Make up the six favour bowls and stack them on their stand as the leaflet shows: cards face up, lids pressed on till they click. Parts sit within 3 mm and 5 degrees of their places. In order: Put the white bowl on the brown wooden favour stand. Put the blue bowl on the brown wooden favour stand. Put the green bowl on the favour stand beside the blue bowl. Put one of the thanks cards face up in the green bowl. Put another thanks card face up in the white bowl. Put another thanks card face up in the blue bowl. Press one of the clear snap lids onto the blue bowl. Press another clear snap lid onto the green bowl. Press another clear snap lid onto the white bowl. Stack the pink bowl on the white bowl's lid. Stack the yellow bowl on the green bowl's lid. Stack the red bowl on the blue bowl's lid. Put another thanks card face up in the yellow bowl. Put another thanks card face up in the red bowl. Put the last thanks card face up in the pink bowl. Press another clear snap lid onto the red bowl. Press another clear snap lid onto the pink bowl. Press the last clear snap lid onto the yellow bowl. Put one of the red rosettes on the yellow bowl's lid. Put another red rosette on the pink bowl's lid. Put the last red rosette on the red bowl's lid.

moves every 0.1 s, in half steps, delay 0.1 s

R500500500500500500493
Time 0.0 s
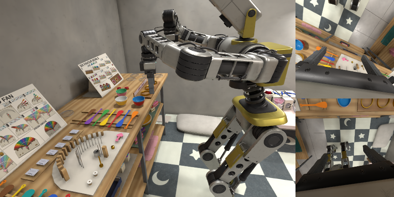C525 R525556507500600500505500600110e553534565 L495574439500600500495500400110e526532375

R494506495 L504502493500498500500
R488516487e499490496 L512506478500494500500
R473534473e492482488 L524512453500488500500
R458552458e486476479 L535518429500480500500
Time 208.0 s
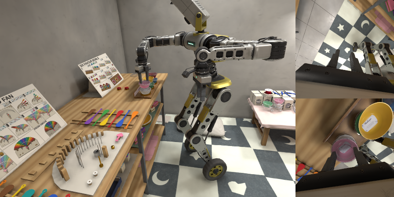C525 R480608558500600500574500567053e493548629 L554597448500600500490500600033e625543441

R501504502
R502508504499500498500
hold
R501502502500500500514
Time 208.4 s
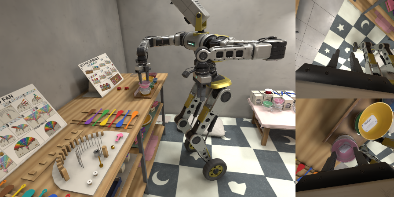C525 R481609558501600500574500567053e493549629 L554597448500600500490500600033e625542441

R500500500500500500509
hold
hold
hold
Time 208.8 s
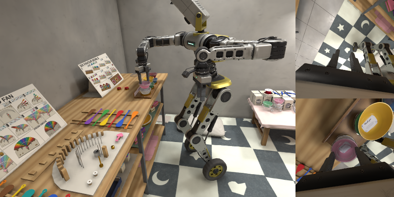C525 R481609558501600500574500567062e493549629 L554597448500600500490500600033e625542441

hold
R499482503
R497466511
R491466539501500502500
R485480566503500501506
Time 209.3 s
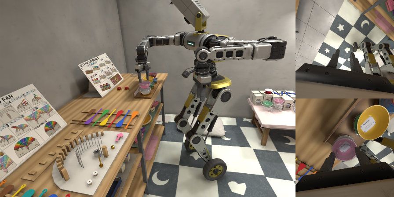C525 R480604560500600500574500567062e494546633 L554597448500600500490500600033e625542441

R476494593504500503500
R472508607
R473516613504500503500
R473518613504500503500
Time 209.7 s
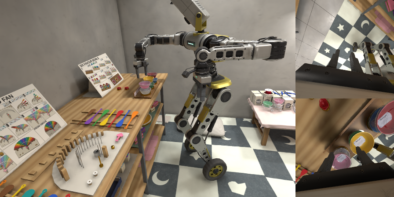C525 R475604580499600501574500567068e500547650 L554597448500600500490500600033e625542441

R472518611504500503500e546500576
R472518611504500503500e546498568
R472518611504500503500
R471518614504500503500
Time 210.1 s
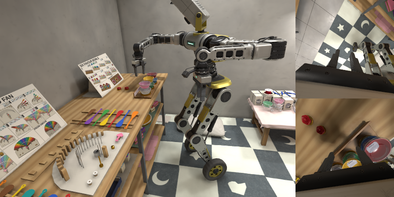C525 R470608604496600503574500567068e510547665 L554597448500600500490500600033e625542441

R471518614504500503500
R472518611504500503500
R472518611504500503500
R472518611504500503500
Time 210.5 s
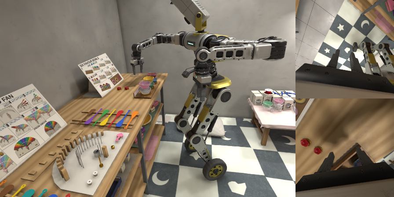C525 R464612628495600505574500567068e520549675 L554597448500600500490500600033e625542441

R472518611504500503500
R473518613504502503500
R472518611504502503500
R472518611504500503500
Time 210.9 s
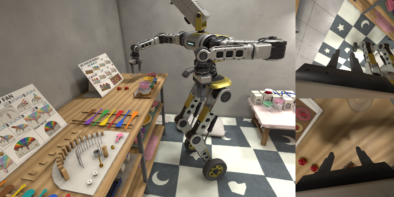C525 R458616652493599508574500567068e527550679 L554597448500600500490500600033e625542441

R472516611504500503500
R472518611505500504500e501500502
R471518609e495500496
R473516604504500503500e488504490
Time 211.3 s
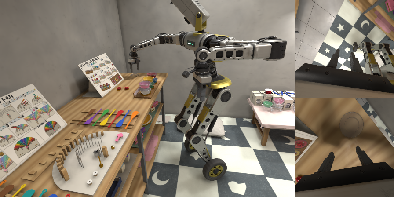C525 R453620676491599510574500567068e527550680 L554597448500600500490500600033e625542441

R480512580504500503500e484504490
R485508550
R492502524
hold
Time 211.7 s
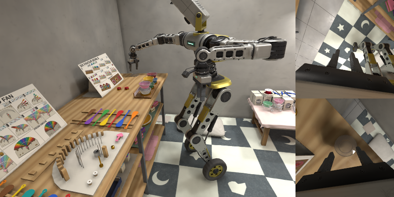C525 R449622691490599511574500567068e524551678 L554597448500600500490500600033e625542441

hold
hold
hold
R500512500
R498524501
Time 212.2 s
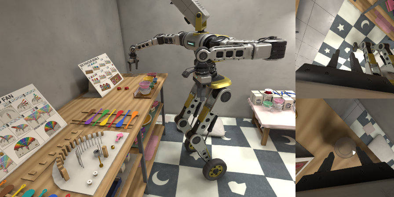C525 R449622692490599512574500567068e524551678 L554597448500600500490500600033e625542441

R498540501
R501548502
R502542499
R500528500
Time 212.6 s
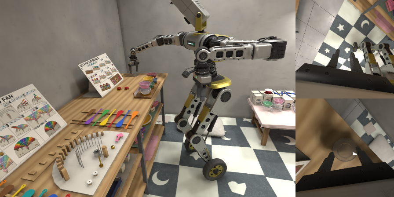C525 R449630692490599512574500567068e522554676 L554597448500600500490500600033e625542441

hold
R500504500
R500500500
R500500500500500500493
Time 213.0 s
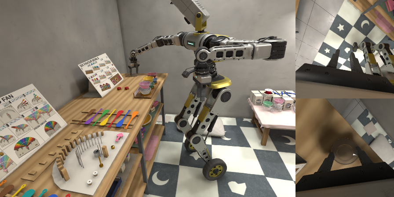C525 R449633692490599512574500567068e522555676 L554597448500600500490500600033e625542441

hold
hold
hold
R500500500500500500484
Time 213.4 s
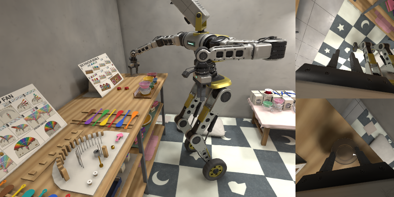C525 R449633692490599512574500567061e522555676 L554597448500600500490500600033e625542441

hold
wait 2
R500492500
R500478500500500500490
R500468500
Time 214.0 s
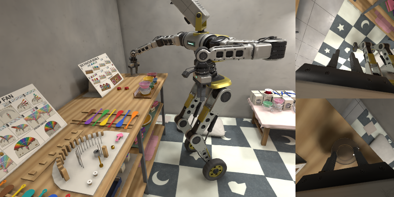C525 R449632692490599512574500567053e522554676 L554597448500600500490500600033e625542441

R500464500
R500472500
R500486500
hold
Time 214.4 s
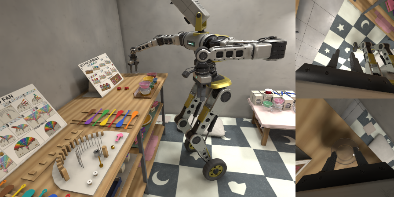C525 R449625692490599512574500567053e524552677 L554597448500600500490500600033e625542441

hold
R505494484
R513488464
R524476438
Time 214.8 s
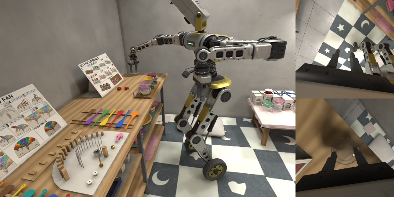C525 R450625690490599512574500567053e525551678 L554597448500600500490500600033e625542441

R533468416
R537462402
R539462397
R541464396
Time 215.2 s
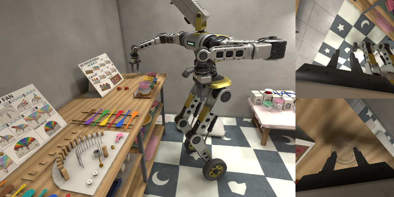C525 R456618672489599512574500567053e531549682 L554597448500600500490500600033e625542441

R539464397
R539462397
R538462395
R540464394e475488486 Le498500501
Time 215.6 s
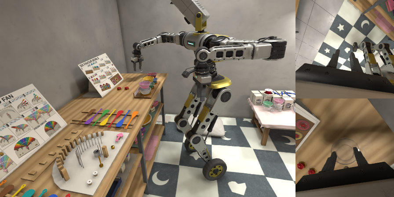C525 R464610650489599512574500567053e530548681 L554597448500600500490500600033e625542441

R538464395
R539466397
R541470396
R542482393497500499500
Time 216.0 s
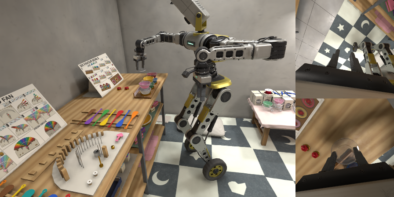C525 R472602627490599512574500567053e522546676 L554597448500600500490500600033e625542441

R541494391
R541504391e440492441
R541506391
R538506395
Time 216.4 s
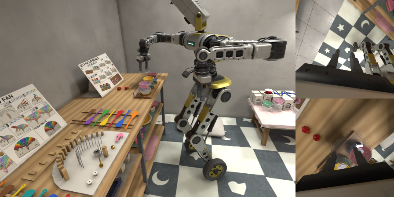C525 R481601604490599511574500567053e509545664 L554597448500600500490500600033e625542441

R536508403
R527508430
R517510458
R507508483
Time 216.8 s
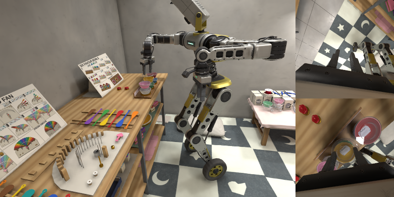C525 R487603586490599511574500567053e501546651 L554597448500600500490500600033e625542441

R502502495
hold
hold
hold
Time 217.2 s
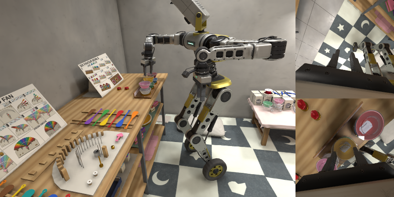C525 R488603585490599511574500567053e500546651 L554597448500600500490500600033e625542441

R498512501
R498524501
R498528501
R500524500
R500520500
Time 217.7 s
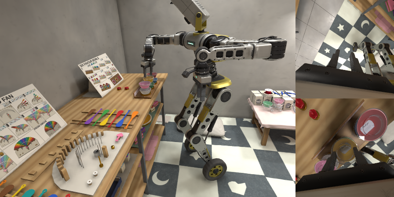C525 R487608585490599511574500567053e500548651 L554597448500600500490500600033e625542441

R500516500
R499516503
R499520503
R499520503
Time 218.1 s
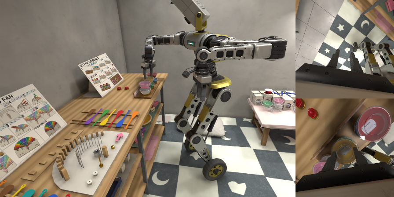C525 R487609585490599511574501567053e500549651 L554597448500600500490500600033e625542441

R499518503
R501510502
R501502502
R501496502
R501490502
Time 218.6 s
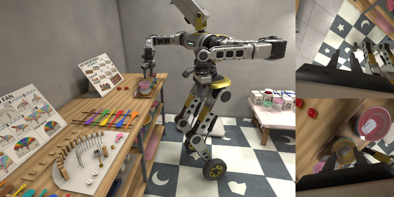C525 R487609585490599511574500567053e500549651 L554597448500600500490500600033e625542441

hold
hold
R500498500
hold
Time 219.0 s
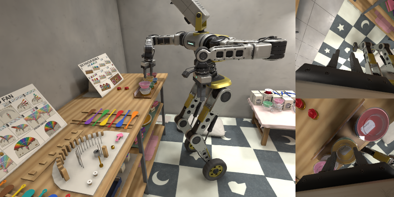C525 R487608585490599511574500567053e500548651 L554597448500600500490500600033e625542441

hold
hold
R500504500e498494496
R500508500502500499500
R500506500
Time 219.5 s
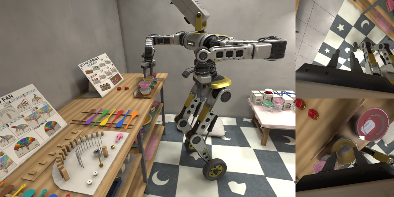C525 R487608585490599511574500567053e500547651 L554597448500600500490500600033e625542441

R500504500500500500514
R500502500501500502509
R500500500
hold
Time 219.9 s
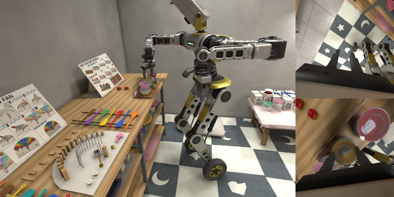C525 R487609585490599512574500567062e500548650 L554597448500600500490500600033e625542441

hold
hold
R498486501
R494472501499500498500
R472466507496500497500
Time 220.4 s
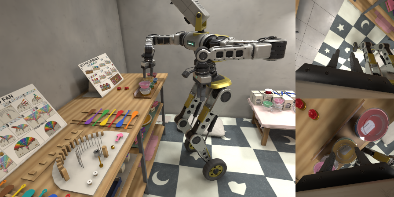C525 R487606585490599512574499567062e500546650 L554597448500600500490500600033e625542441

R448472513496500497490
R424492519495500496500
R410514522495500494500
R405534524493500495500
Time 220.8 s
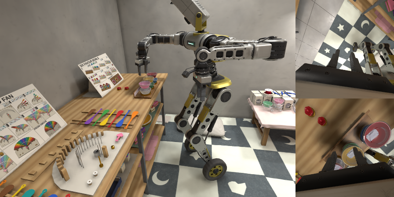C525 R472604589494599508574499567052e501546652 L554597448500600500490500600033e625542441

R407544525493500495500
R411550523493500495500
R412552521494500496500
R415552519494498496500
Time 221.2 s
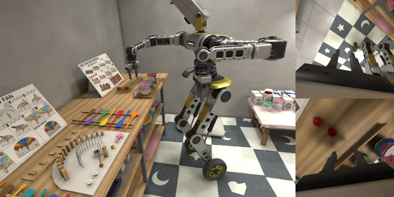C525 R453614594498600503574499567052e499551649 L554597448500600500490500600033e625542441

R421550518494498496500
R440538515
R462524508498500501500
R481512503
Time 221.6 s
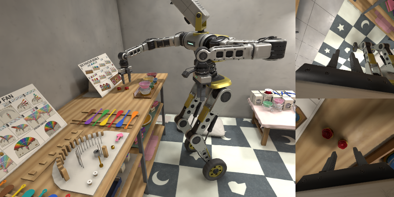C525 R440622598500600500574500567052e497556641 L554597448500600500490500600033e625542441

R494504501500500500500
hold
hold
hold
R498512501
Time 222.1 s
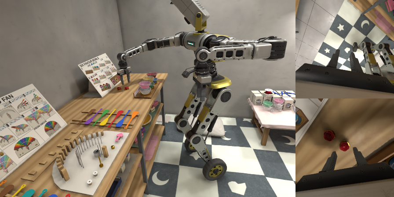C525 R440622598500600500574500567052e497556641 L554597448500600500490500600033e625542441

R497524499501500502500
R497542499
R500552500
R500546500
